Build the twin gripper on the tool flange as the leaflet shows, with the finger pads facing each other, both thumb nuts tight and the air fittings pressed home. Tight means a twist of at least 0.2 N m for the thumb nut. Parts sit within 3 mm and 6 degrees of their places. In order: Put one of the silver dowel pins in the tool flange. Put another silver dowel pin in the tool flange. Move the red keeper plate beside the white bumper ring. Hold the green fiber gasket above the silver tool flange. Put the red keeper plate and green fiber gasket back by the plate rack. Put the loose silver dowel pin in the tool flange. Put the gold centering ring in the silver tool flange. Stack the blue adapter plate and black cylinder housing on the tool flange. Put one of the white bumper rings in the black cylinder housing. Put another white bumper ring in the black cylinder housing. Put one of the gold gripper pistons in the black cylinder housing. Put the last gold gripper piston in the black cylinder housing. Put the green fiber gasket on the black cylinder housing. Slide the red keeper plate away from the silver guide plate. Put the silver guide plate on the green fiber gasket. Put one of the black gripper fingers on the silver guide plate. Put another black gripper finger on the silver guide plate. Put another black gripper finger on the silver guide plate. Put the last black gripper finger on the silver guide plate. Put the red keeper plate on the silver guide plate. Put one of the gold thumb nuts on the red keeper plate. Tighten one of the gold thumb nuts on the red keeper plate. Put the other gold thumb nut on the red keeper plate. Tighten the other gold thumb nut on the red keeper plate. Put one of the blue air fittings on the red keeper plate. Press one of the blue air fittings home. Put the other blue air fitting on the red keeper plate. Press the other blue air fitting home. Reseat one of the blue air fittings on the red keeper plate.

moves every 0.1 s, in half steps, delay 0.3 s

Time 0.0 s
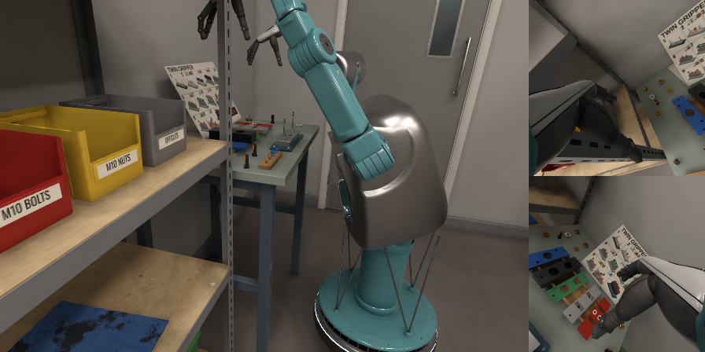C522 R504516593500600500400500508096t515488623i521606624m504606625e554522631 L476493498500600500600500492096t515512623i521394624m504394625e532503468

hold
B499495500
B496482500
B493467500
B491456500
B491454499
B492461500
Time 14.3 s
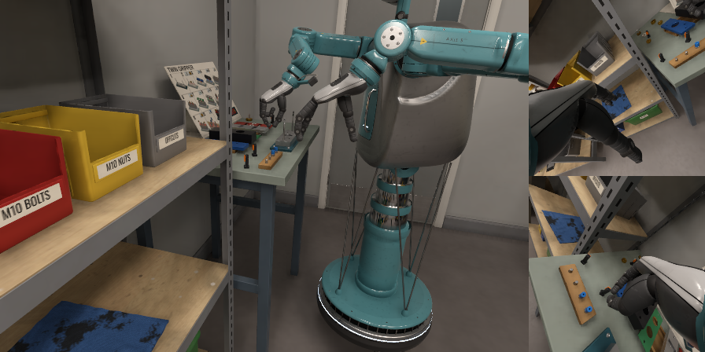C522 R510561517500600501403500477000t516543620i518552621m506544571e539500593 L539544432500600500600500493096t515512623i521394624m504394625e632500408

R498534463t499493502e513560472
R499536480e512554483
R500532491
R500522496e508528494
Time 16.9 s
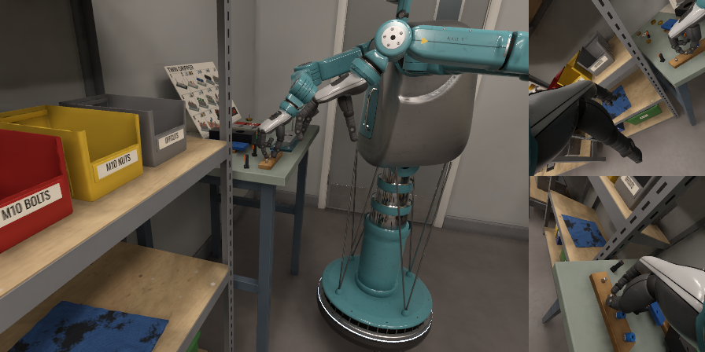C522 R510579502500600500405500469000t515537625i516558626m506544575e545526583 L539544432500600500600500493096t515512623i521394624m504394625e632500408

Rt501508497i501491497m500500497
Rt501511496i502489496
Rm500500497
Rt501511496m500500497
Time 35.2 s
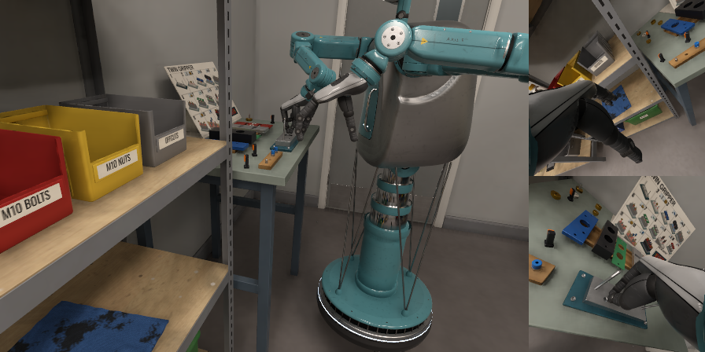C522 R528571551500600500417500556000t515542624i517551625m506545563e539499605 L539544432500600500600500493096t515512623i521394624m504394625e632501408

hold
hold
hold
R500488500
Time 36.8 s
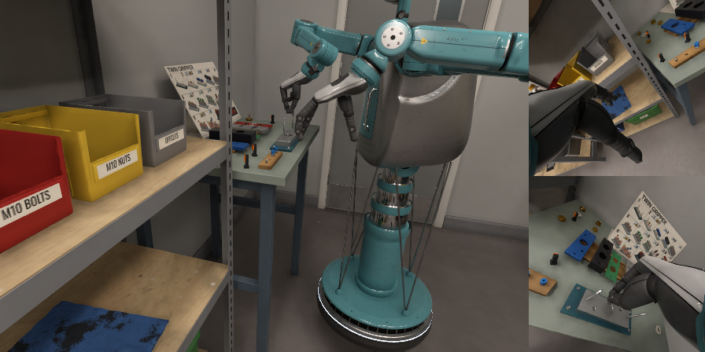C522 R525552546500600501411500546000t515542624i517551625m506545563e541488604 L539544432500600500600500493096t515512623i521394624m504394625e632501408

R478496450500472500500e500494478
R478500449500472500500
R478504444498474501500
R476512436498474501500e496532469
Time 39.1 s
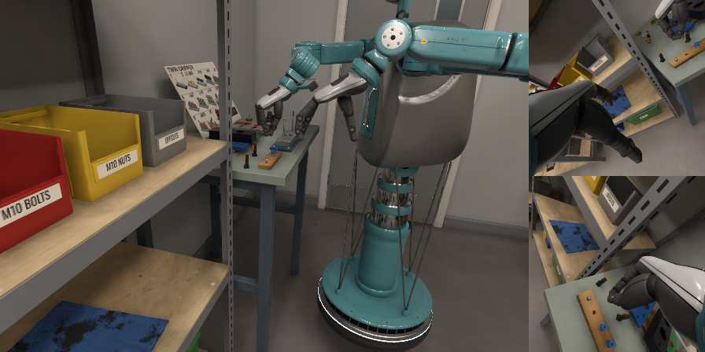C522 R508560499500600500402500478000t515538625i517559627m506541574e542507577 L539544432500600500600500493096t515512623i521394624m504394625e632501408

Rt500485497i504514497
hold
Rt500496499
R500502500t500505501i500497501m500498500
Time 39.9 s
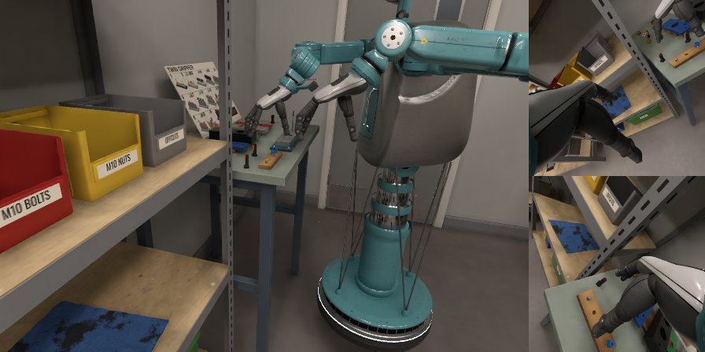C522 R508560499500600500402500478096t515491624i524603625m507605626e542507577 L539544432500600500600500493096t515512623i521394624m504394625e632501408

R498514492t500512500i500490500m500488500e506522490
R498514492t500513500i500490500m500488500
R498516492t500512500i500490500m500488500
R498516492t500510500i500489500m500488500
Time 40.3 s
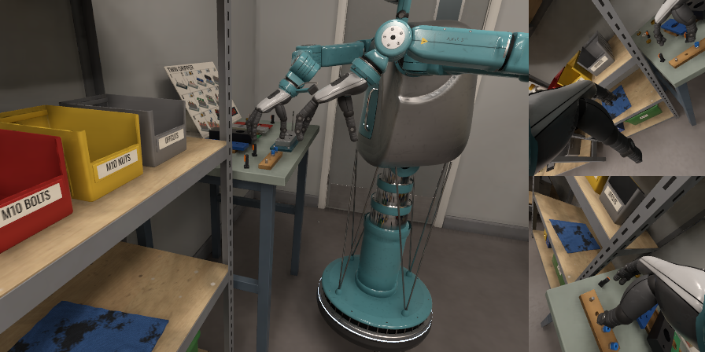C522 R507563497500600500402500478068t515506625i524588626m507590625e543509576 L539544432500600500600500493096t515512623i521394624m504394625e632501408

R500516491t500509500i500488500m500488500
R499516494t500509500i500487500m500488500
R500516496t500510500m500488500
R500516496t500509500i500493500m500494500
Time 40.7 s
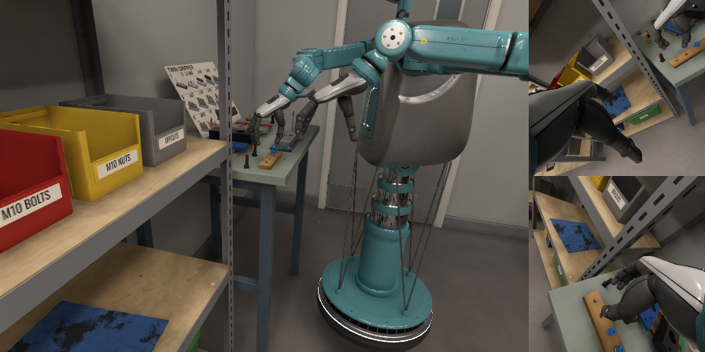C522 R507566495500600500402500478041t515520625i524576626m507575625e544513574 L539544432500600500600500493096t515512623i521394624m504394625e632500408

R498518496t500504500i500495500m500495500e505518496
R499518498i500497499m500498499
R501514497t501505499i500496499m500496499e505520497
R501508497t500501500i500499500m500499500
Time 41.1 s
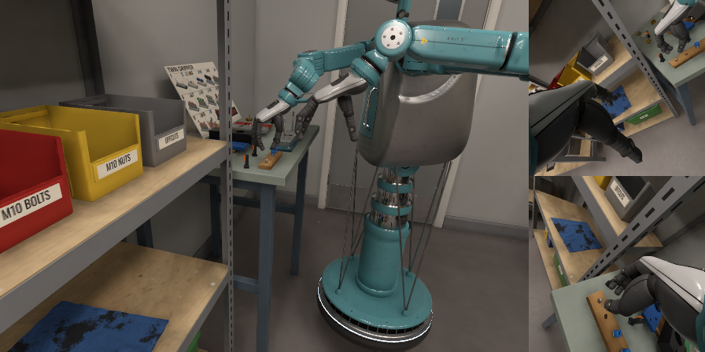C522 R507570494500600500402500478018t515530625i524564626m507563626e545515572 L539544432500600500600500493096t515512623i521394624m504394625e632500408

Rt500501500
R500502500i500501500
Rm500501500
hold
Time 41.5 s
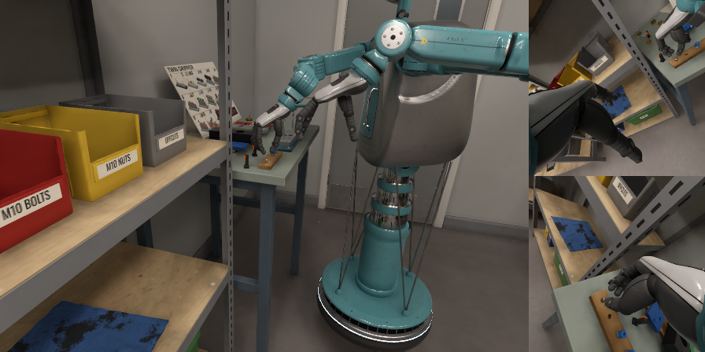C522 R507572494500600500402500478013t515533624i524561626m507561625e546518571 L539544432500600500600500493096t515512623i521394624m504394625e632500408

hold
R500506500
R500514500
R502518499
R503518501
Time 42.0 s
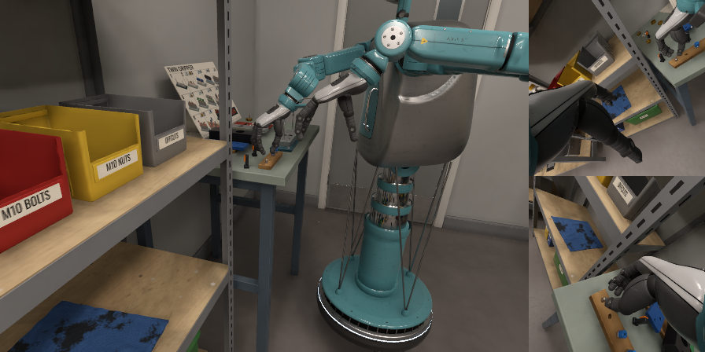C522 R507573494500600500402500478014t515532625i524561625m507562625e546519571 L539544432500600500600500493096t515512623i521394624m504394625e632500408

R503516501
R501514502
R500512500e504516500
R500512500
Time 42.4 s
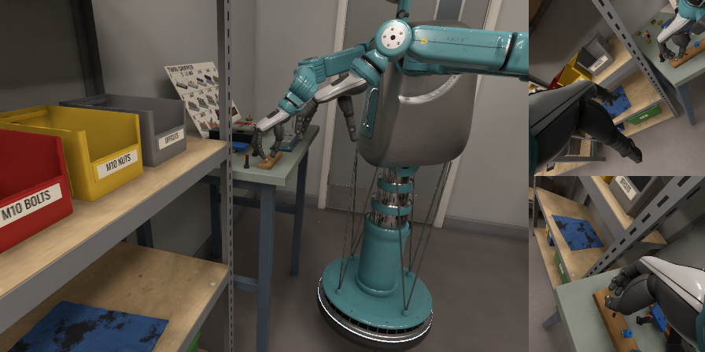C522 R508576494500600500402500478014t515532625i524561625m507562625e547520571 L539544432500600500600500493096t515512623i521394624m504394625e632500408

R500510500e506518499
R500508500
hold
hold
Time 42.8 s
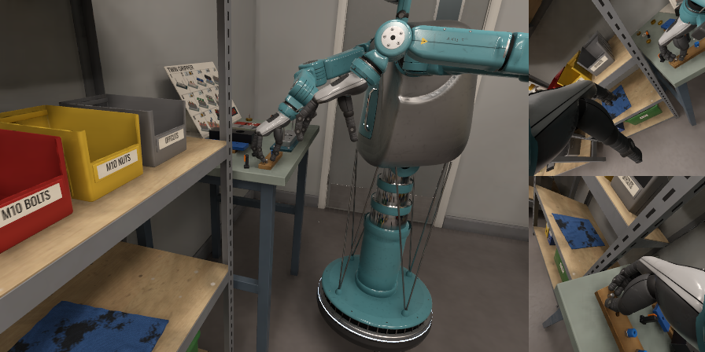C522 R508579494500600500402500478014t515532625i524561625m507562625e548524571 L539544432500600500600500493096t515512623i521394624m504394625e632500408

hold
R500500500499500507500
R503502501498500514500
R505502502497500517500e502518513
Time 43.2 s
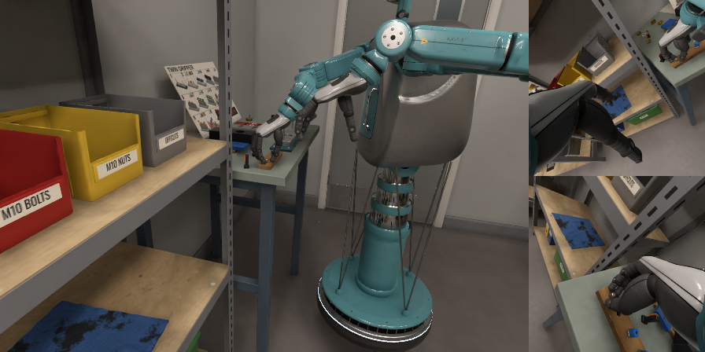C522 R508580494500600500402500478014t515532625i524561625m507562625e548525571 L539544432500600500600500493096t515512623i521394624m504394625e632500408

R504504503496500515500
R501504502498500510500
Rt500499500
hold
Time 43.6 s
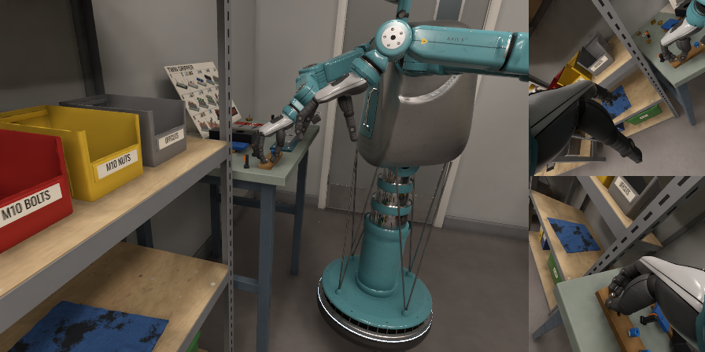C522 R508580494490599498403490478014t515533624i524561625m507562625e548527573 L539544432500600500600500493096t515512623i521394624m504394625e632500408

R500506500500500500500
Rt500502500i500497500m500497500
Rt500504500i500495500m500495500
R498504501m500495500
Rt500505500i500495500m500495500
Rt500505500i500495500m500495500
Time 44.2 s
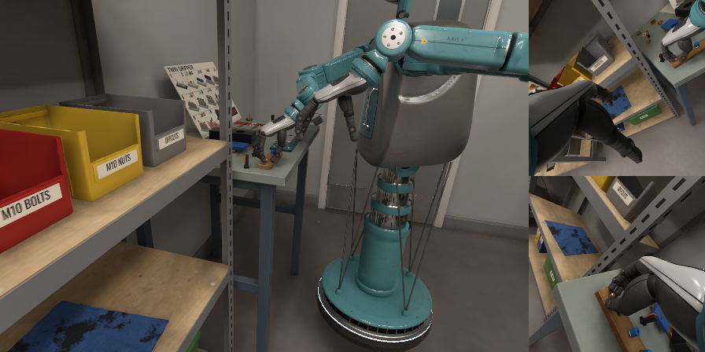C522 R508579494487599497403487478013t515533624i524561625m507561625e548528574 L539544432500600500600500493096t515512623i521394624m504394625e632501408

Rt500506500i500495500m500495500
Rt500507500i500495500m500499500
R498506501t500507499
Rt501505498i499498499m500497498
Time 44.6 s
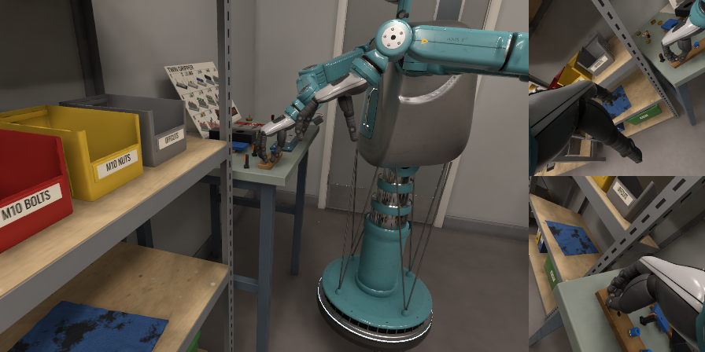C522 R508579494487599497403487478006t515534625i524555626m507555626e548528574 L539544432500600500600500493096t515512623i521394624m504394625e632501408

Rt501506497i499498498m499495497
Ri499499499m499494498
Rt501506498i500498499m499494498
Rt500506499
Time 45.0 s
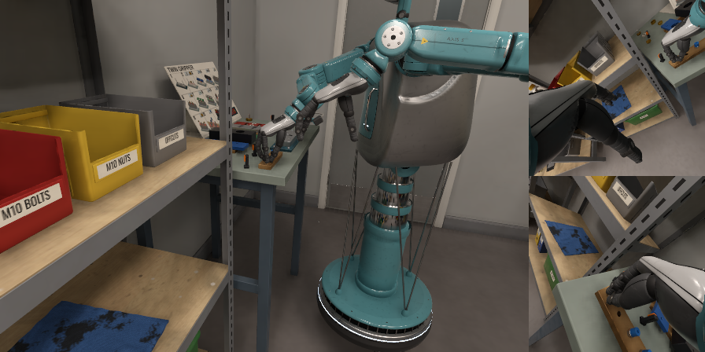C522 R508579494487599497403487478000t515539625i524551626m507555626e548528574 L539544432500600500600500493096t515512623i521394624m504394625e632501408

Ri499496499m500497499
hold
hold
R500498500e503510501
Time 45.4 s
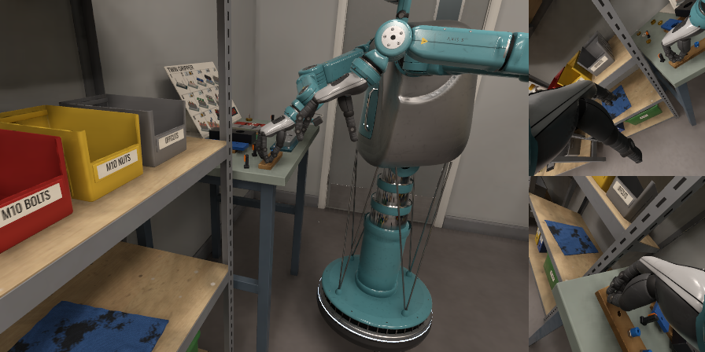C522 R508580494487599497403487478000t515541624i524551625m506550624e548528574 L539544432500600500600500493096t515512623i521394624m504394625e632501408

R500496500
R498494501e504510500
R497492499
R500496500
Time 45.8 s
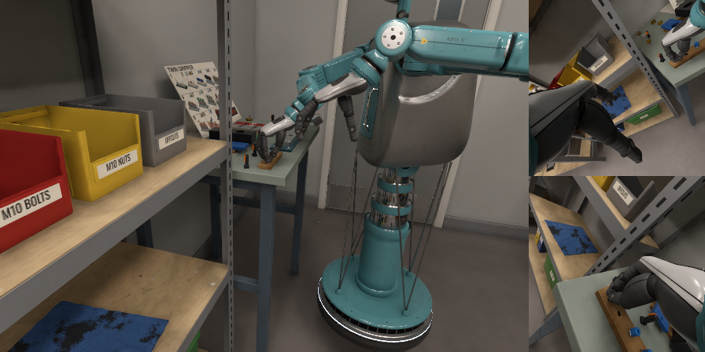C522 R508580494487599497403487478000t515544624i523549625m506549624e549529574 L539544432500600500600500493096t515512623i521394624m504394625e632501408

hold
hold
hold
Ri500499500
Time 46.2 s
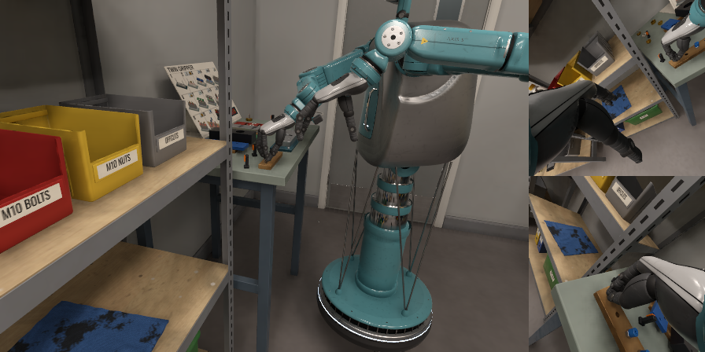C522 R508578494487599497403487478000t515544623i523549625m506549624e549530574 L539544432500600500600500493096t515512623i521394624m504394625e632501408

Rt500498500i500503501m500503501
Rt500490501i501509501m501510502
Rt500486501i501513501m500513501
Rt500487501i502514500m501515501
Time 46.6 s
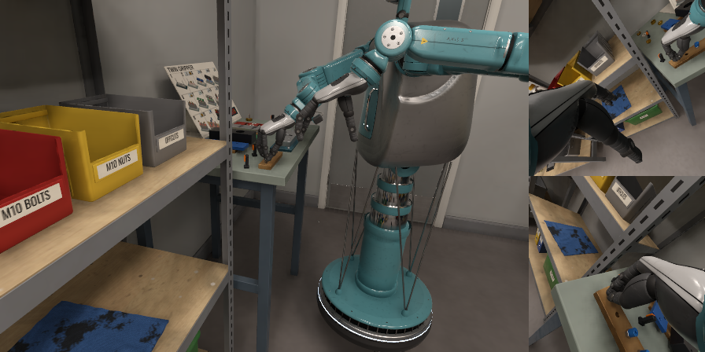C522 R508578494487599497403487478000t515544623i523549625m506549624e549530574 L539544432500600500600500493096t515512623i521394624m504394625e632501408

Ri501514500m500515501
Ri500507500m500508501
Ri499502500m500501500
Ri499498500
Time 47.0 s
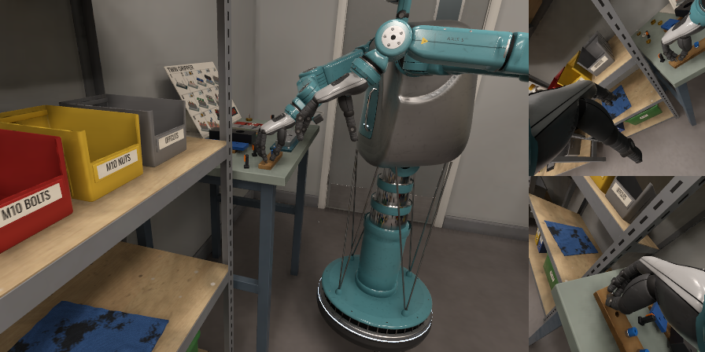C522 R508578494487599497403487478016t515531624i525562625m506562625e549530574 L539544432500600500600500493096t515512623i521394624m504394625e632501408

hold
hold
R499484498500502496500m500499500
R499470498502504490500
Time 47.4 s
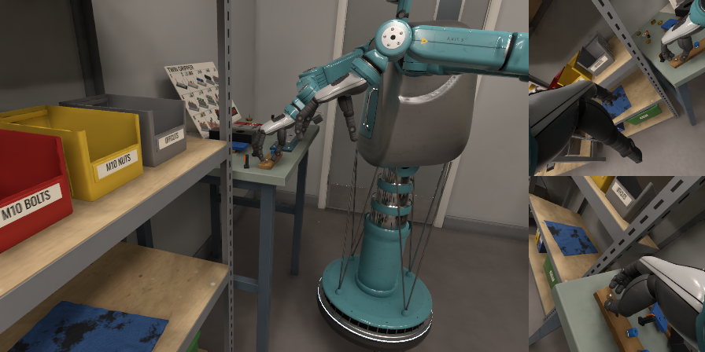C522 R508578494487599497403487478021t515529625i524565625m506566625e549530574 L539544432500600500600500493096t515512623i521394624m504394625e632501408

R499464498503504488500
R498464501501504488500
R498466501502504490500e489464492
R500468500504504489500
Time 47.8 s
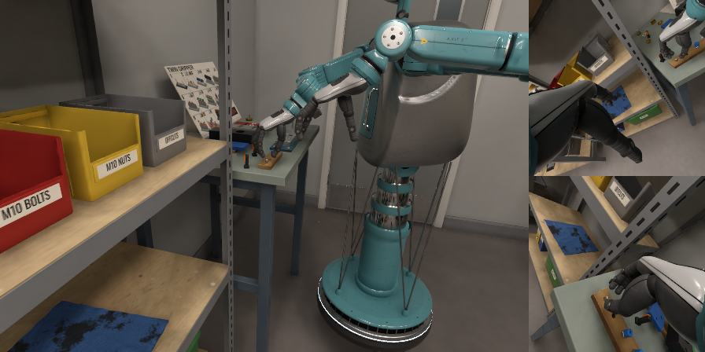C522 R508574494492600498402492480021t515529625i524565625m506565625e549528573 L539544432500600500600500493096t515512623i521394624m504394625e632501408

R499478498
hold
hold
hold
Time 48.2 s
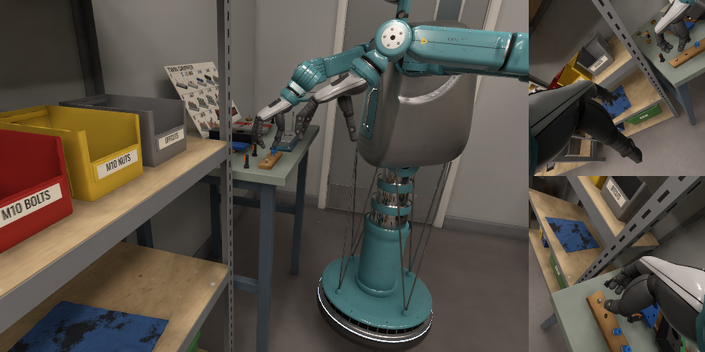C522 R508567494500600500402500482021t515529625i524565625m506565625e547521571 L539544432500600500600500493096t515512623i521394624m504394625e632501408

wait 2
Rt500496501i500506502m500497498
Rt500483502i498520503m499485486
Rt500469501i496531501m499478466
Rt501466499i493533497m499482459
Rt500473496i494523495m501493467
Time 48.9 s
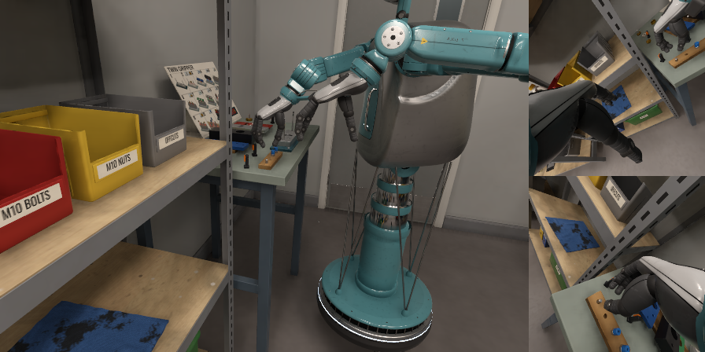C522 R508567494500600500402500482023t515527625i524568627m506563624e547521570 L539544432500600500600500493096t515512623i521394624m504394625e632501408

Ri495512496m501499484
Rm501499494
Ri499503499m500501496
Rm500501496
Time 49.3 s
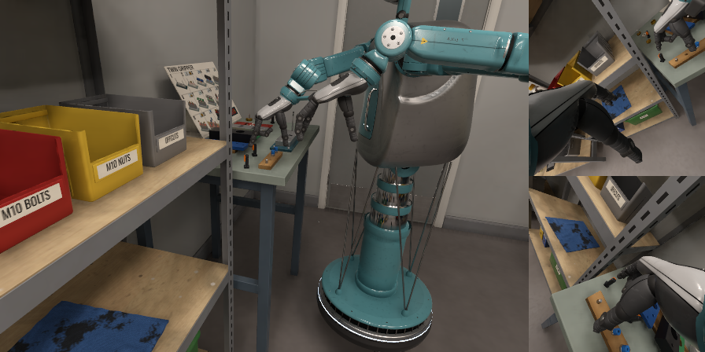C522 R508567494500600500402500482068t515490624i516603625m506543579e547521570 L539544432500600500600500493096t515512623i521394624m504394625e632501408

hold
Rt500505501i500498500
Rt501511501i500492501
Rt501515501i500489501
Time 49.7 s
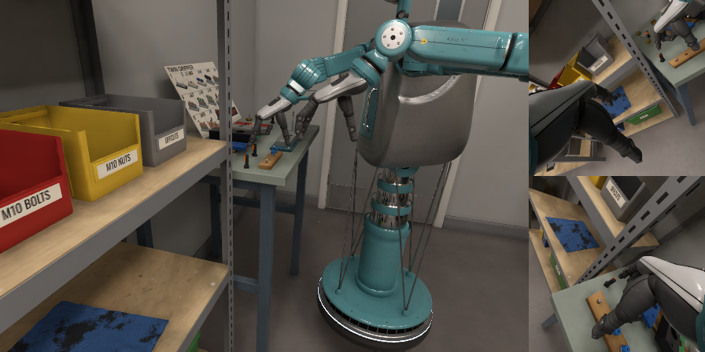C522 R508567494500600500402500482071t515488623i515605624m506543575e547521570 L539544432500600500600500493096t515512623i521394624m504394625e632501408

Rt500514497i500486497
Rt500512491i500486491
Rt500513483i500486484
Rt500510486i500489486
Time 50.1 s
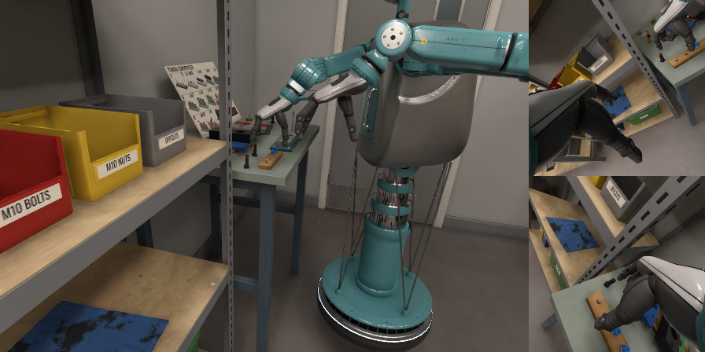C522 R508567494500600500402500482051t516502624i515593625m506543574e547521570 L539544432500600500600500493096t515512623i521394624m504394625e632501408

Rt500511490i501490491
Rt501511496i502490497
Rt501510498i501490499
Rt501510499i501492500
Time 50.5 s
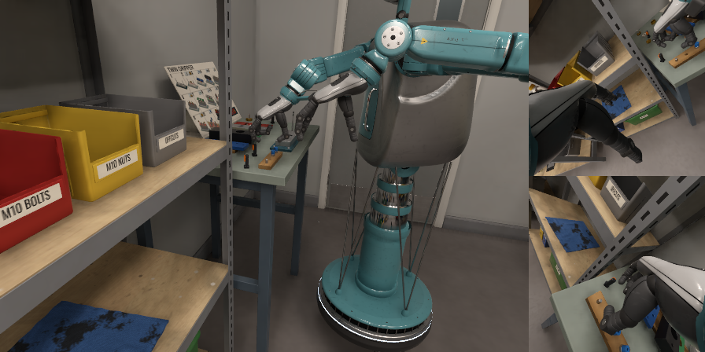C522 R508567494500600500402500482028t516516608i516576609m506543574e547521570 L539544432500600500600500493096t515512623i521394624m504394625e632501408

hold
Ri501496500
Rt500499501i500499500
Rt500496500i501496499m500500498
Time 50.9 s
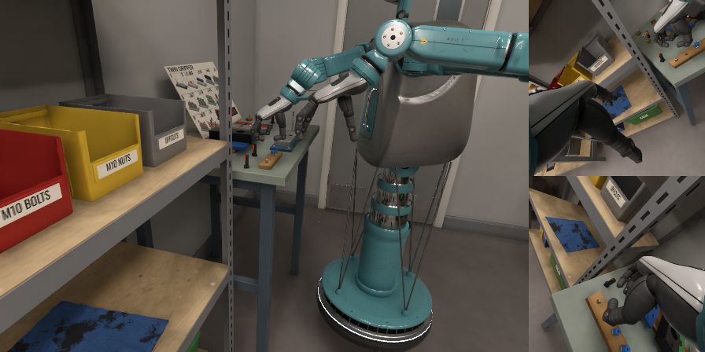C522 R508567494500600500402500482012t517527606i517566608m506543574e547521570 L539544432500600500600500493096t515512623i521394624m504394625e632501408

Rt500499500i500499500m500501500
hold
Rt500503499i500498499m500500499
Rt501502500i499500500m500500501
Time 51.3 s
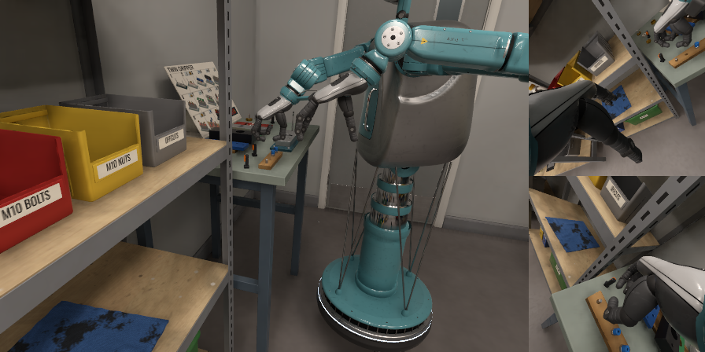C522 R508567494500600500402500482011t517527607i518563608m506543573e547521570 L539544432500600500600500493096t515512623i521394624m504394625e632501408

Rt500501500i500498500
Ri500501501
Rt500501500
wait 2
R498512501500502500500
R496526502500504500500
R496534502500504500500
R496536502500506500500
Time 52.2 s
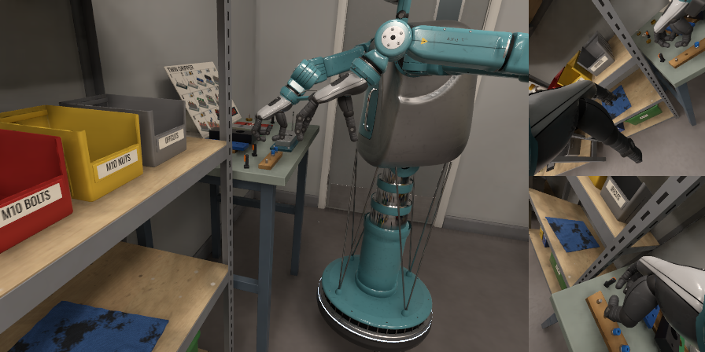C522 R508567494500600500402500482007t518531606i518563608m506544574e547521570 L539544432500600500600500493096t515512623i521394624m504394625e632501408

R496536502
R498532501500504500500
R500528500
R500522500
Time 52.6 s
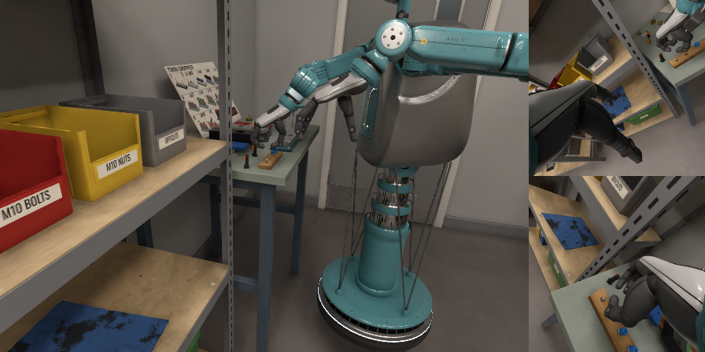C522 R507574494500600501401500486007t518531606i518563608m506544574e549524570 L539544432500600500600500493096t515512623i521394624m504394625e632501408

R500518500
R500518500
R500516500
R500512500
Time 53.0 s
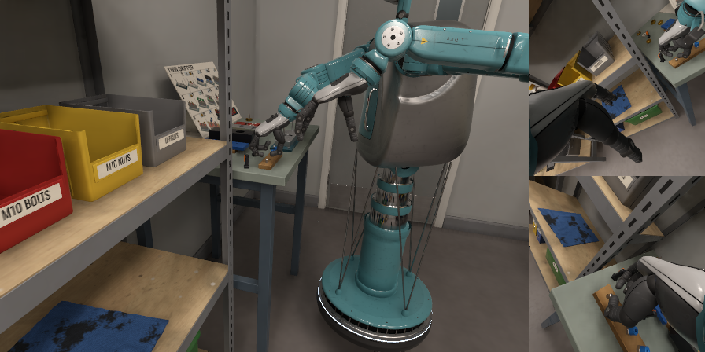C522 R507580494500600501401500488007t518531606i518563608m506544574e550527569 L539544432500600500600500493096t515512623i521394624m504394625e632501408

R500508500
R500506500
R500504500
hold
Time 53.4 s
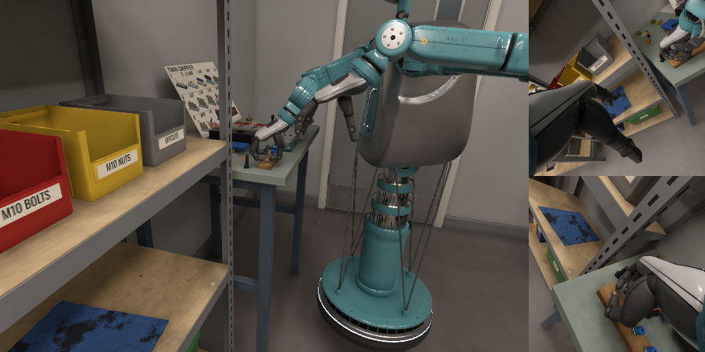C522 R507583494500600501401500488007t518531606i518563608m506544574e551529568 L539544432500600500600500493096t515512623i521394624m504394625e632501408

hold
Rt500501500i500498499
Rt500505500i500495500
hold
Ri500495500
Ri501495500
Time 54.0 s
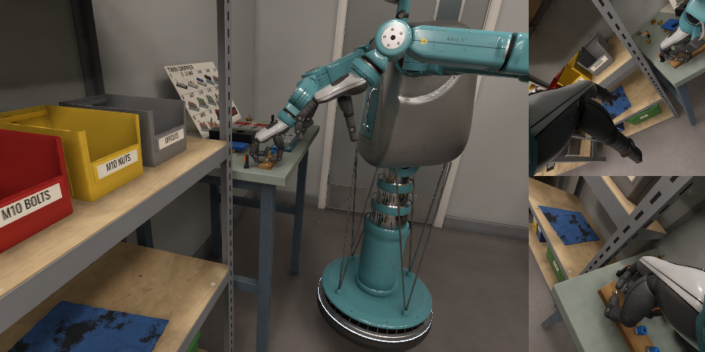C522 R507584494500600501401500488007t518531606i518563608m506544574e551529568 L539544432500600500600500493096t515512623i521394624m504394625e632501408

Rt500501500i501495500
Rt500501500i501495500
Rt500499499i500499498m500500499
Ri500499498m500500497
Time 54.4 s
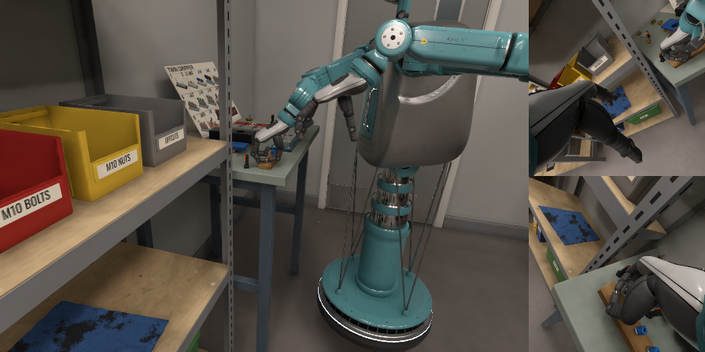C522 R507584494500600501401500488000t518536606i518557608m506544574e551529568 L539544432500600500600500493096t515512623i521394624m504394625e632501408

Rt500500499
Rt500503499i500497499m500500497
Ri500497500m500500497
Rm500500497
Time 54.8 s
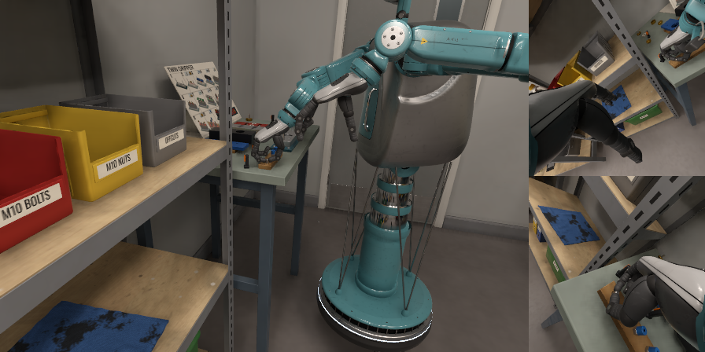C522 R507584494500600501401500488000t517534606i519555607m506544573e551529568 L539544432500600500600500493096t515512623i521394624m504394625e632501408

R503498501
R503496501
R500494500
R500494500
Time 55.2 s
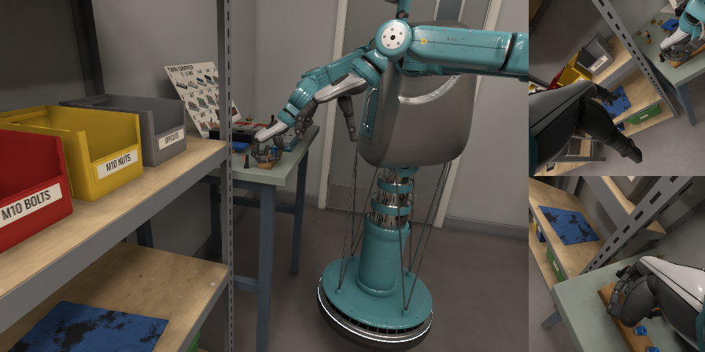C522 R507584494500600501401500488000t517536606i519555608m506544569e551529568 L539544432500600500600500493096t515512623i521394624m504394625e632501408

R500494500e496492502
hold
hold
R500500500
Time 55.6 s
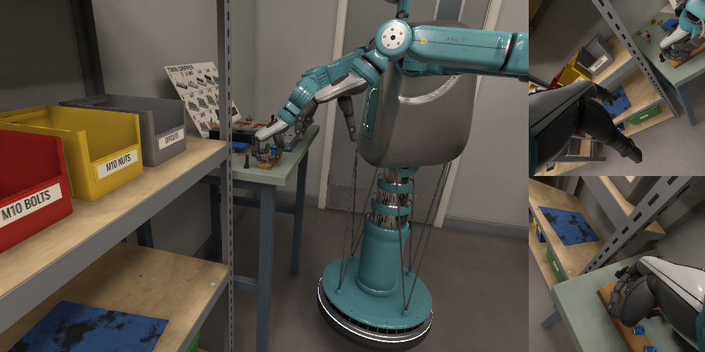C522 R507583495500600500401500488000t517536606i519555609m506544569e551529569 L539544432500600500600500493096t515512623i521394624m504394625e632501408

hold
hold
hold
hold
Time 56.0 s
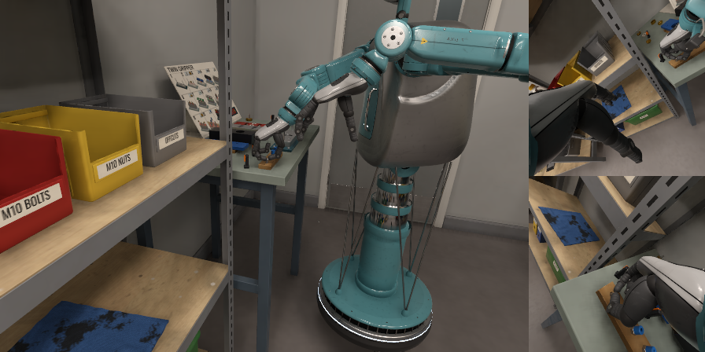C522 R507582495500600500401500488000t517536606i519555609m506544568e550528569 L539544432500600500600500493096t515512623i521394624m504394625e632501408

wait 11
Rt501502500i501497498
hold
hold
hold
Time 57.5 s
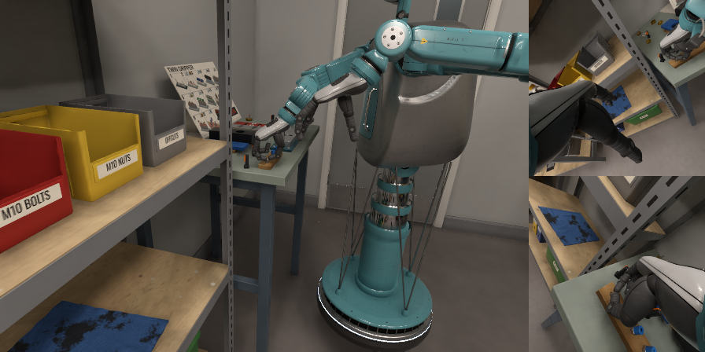C522 R507582495500600501401500488000t517536606i519555609m506544568e551528569 L539544432500600500600500493096t515512623i521394624m504394625e632501408

hold
hold
hold
hold
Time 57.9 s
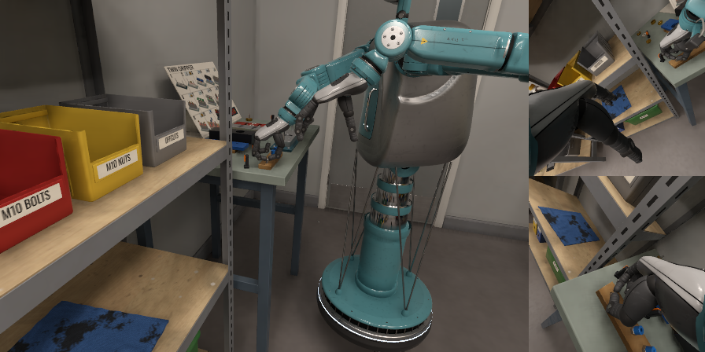C522 R507582495500600501401500488000t518536607i519554608m506544568e551528569 L539544432500600500600500493096t515512623i521394624m504394625e632501408

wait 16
R500498500
R502496499
hold
R500496500
hold
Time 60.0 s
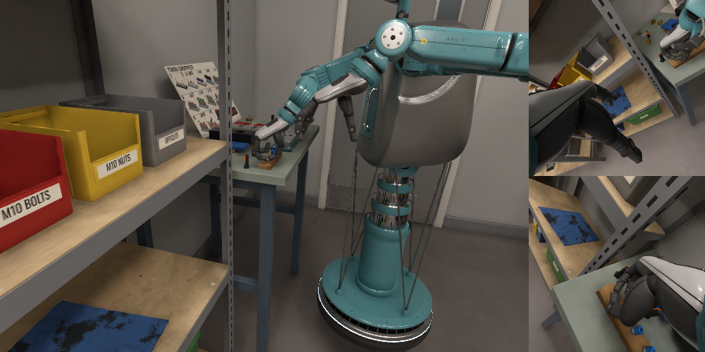C522 R507582494500600501401500488000t518536607i519554608m506544568e550528569 L539544432500600500600500493096t515512623i521394624m504394625e632501408

hold
hold
R500498500
R500496500
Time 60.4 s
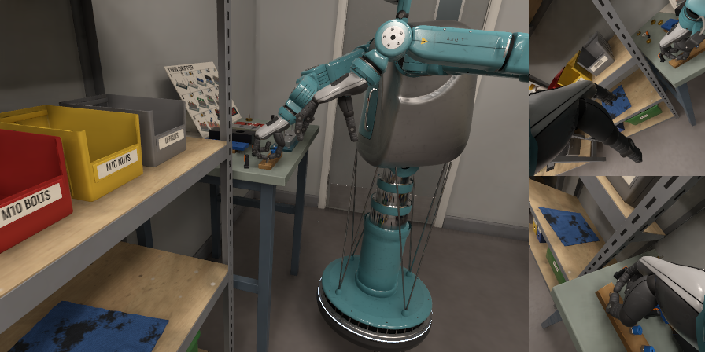C522 R507581494500600500401500488000t518536607i519554608m506544568e550528569 L539544432500600500600500493096t515512623i521394624m504394625e632501408

R500494500
R500494500
R499494498
R499496498
R500496500
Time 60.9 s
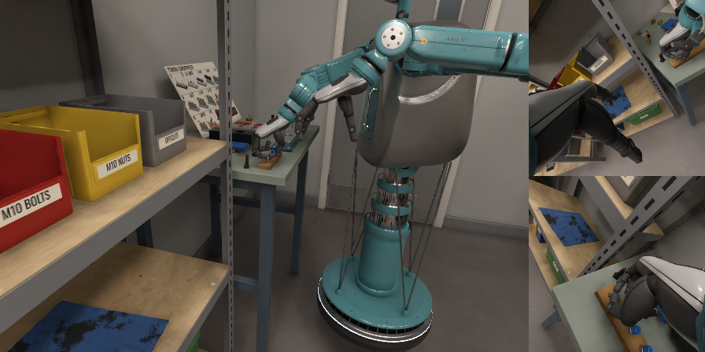C522 R507581494500600501401500488000t518536607i519554608m506544568e550527569 L539544432500600500600500493096t515512623i521394624m504394625e632501408

R500494500
R500494500
R500494500
R500494500
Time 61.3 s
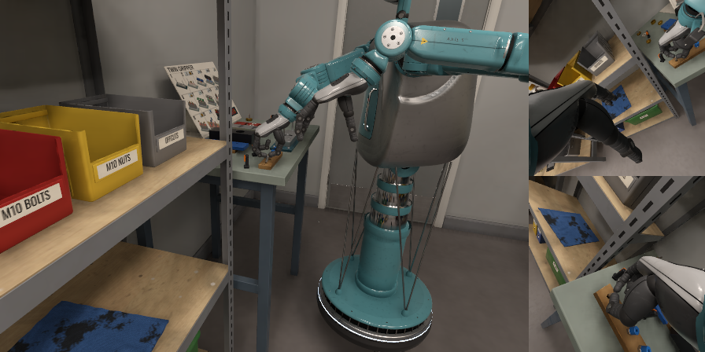C522 R507580494500600501401500488000t518536607i519554608m506544568e550527569 L539544432500600500600500493096t515512623i521394624m504394625e632501408

R500496500
R500498500
hold
hold
